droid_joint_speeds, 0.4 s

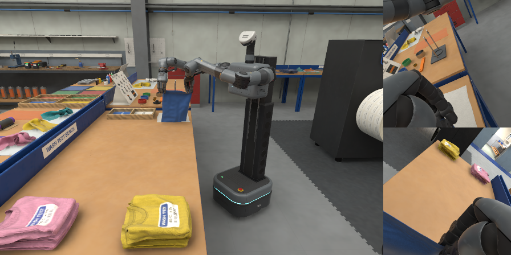R joints 63 73 -46 94 102 -66 -18, 642 -253 257, 1 1 -100, 64 77 1, 0, tips 15 45 123, 24 52 125, 6 52 126, -13 48 121. L joints 83 29 -57 89 114 -73 -31, 469 -150 257, -14 -3 -99, 31 95 -7, 0, tips 14 -47 120, 24 -54 124, 6 -57 124, -13 -51 121. Torso joints 649. Base. Camera 1422 1278 606, -52 -78 -35, -83 55 1

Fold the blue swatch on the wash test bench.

[0.02, -0.18, -0.10, -0.08, -0.15, 0.03, 0.05, 1.00, 0.000, 0.000, 0.000, 0.000, 0.000, 0.000, 0.000, 0.000, 0.000, 0.000, 0.000, 0.000, -0.16, 0.08, 0.01, 0.01, 0.00, 0.01, -0.15, 1.00, 0.000, 0.000, 0.000, 0.000, 0.000, 0.000, 0.000, 0.000, 0.000, 0.000, 0.000, 0.000, 0.000, 0.000, 0.000, 0.000]
